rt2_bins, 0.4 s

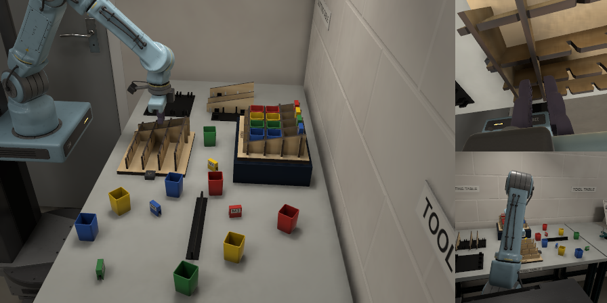R 533 -110 99, 0 0 -100, -1 -100 0, 15. Base. Camera 777 -1248 731, -2 83 -55, 100 4 2

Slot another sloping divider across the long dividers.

0 164 166 147 128 128 128 202 128 128 128
